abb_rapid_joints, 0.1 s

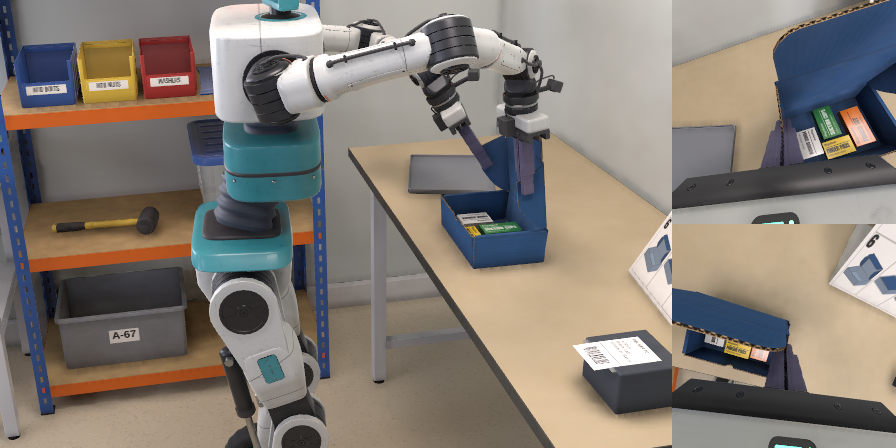R joints 109 17 -120 80 108 -66 42, 551 -91 173, 12 1 -99, 24 -97 2, 2. L joints 75 42 -87 117 46 -79 73, 524 142 147, 54 -3 -84, -9 -100 -2, 2. Torso joints 389. Base. Camera 26 -1814 857, 7 92 -40, 100 -9 -2
T_ROB_R: MoveAbsJ [108.9,16.7,-120.2,79.6,108.0,-66.4,42.0], vmax, fine, tool0;
T_ROB_R: g_MoveTo 1.8;
T_ROB_L: MoveAbsJ [75.4,42.1,-86.6,116.9,45.8,-79.2,72.6], vmax, fine, tool0;
T_ROB_L: g_MoveTo 2.1;
Set_torso [388.8];
Set_base [0.0,0.0,0.0];

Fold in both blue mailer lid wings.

T_ROB_R: MoveAbsJ [110.8,16.7,-122.8,85.2,104.0,-60.9,57.0], vmax, fine, tool0;
T_ROB_R: g_MoveTo 0.0;
T_ROB_L: MoveAbsJ [72.8,38.6,-88.1,117.0,37.2,-83.1,83.4], vmax, fine, tool0;
T_ROB_L: g_MoveTo 0.0;
